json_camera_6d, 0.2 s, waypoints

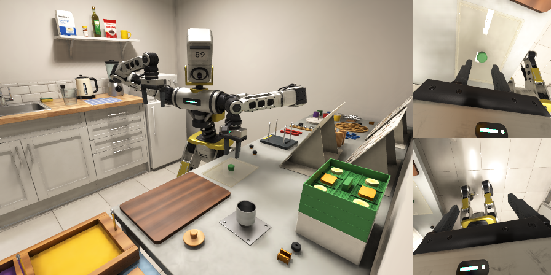R -266 -173 1109, 0 94 35, -84 -19 51, 110. L 109 70 954, 0 94 35, -75 -23 61, 45. Base. Camera 486, 0 -94 -35
{"right": {"position": [-0.266, -0.173, 1.109], "rotation": [-0.550, 0.288, -0.784, -0.835, -0.193, 0.515], "gripper": 0.110}, "left": {"position": [0.109, 0.070, 0.954], "rotation": [-0.657, 0.262, -0.707, -0.754, -0.231, 0.614], "gripper": 0.045}, "base": [0.000, 0.000, 0.000]}

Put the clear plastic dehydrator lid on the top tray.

{"right": {"position": [-0.266, -0.173, 1.109], "rotation": [-0.550, 0.288, -0.784, -0.835, -0.193, 0.515], "gripper": 0.110}, "left": {"position": [0.109, 0.098, 0.964], "rotation": [-0.663, 0.258, -0.703, -0.749, -0.236, 0.619], "gripper": 0.043}, "base": [0.001, 0.000, 0.000]}
